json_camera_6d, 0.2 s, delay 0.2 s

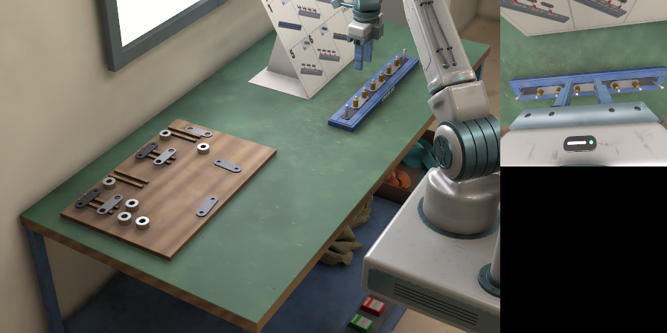R 297 -278 2059, 3 82 58, 54 -50 68, 41. Base. Camera 1058, -2 -82 -58
{"arm": {"position": [0.297, -0.278, 2.059], "rotation": [-0.842, -0.293, 0.453, 0.539, -0.500, 0.678], "gripper": 0.041}, "base": [0.000, 0.000, 0.000]}

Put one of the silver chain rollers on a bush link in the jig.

{"arm": {"position": [0.218, -0.243, 2.013], "rotation": [-0.842, -0.292, 0.454, 0.539, -0.497, 0.680], "gripper": 0.041}, "base": [0.000, 0.000, 0.000]}
